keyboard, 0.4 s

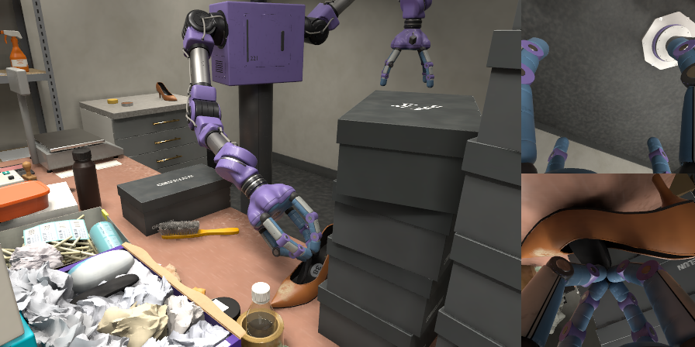R 108 446 713, 62 55 -55, 58 -80 -14, 11, tips 0 -17 175, 12 -1 175, 2 14 174, -11 -3 174. L 544 157 1437, 0 100 0, -89 0 -46, 195, tips 0 110 179, 110 0 179, 0 -110 179, -110 0 179. Camera 1297, 0 35 94, 100 0 0

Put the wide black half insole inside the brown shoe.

R> a1 f3 w7 k6 q10 j3 x11
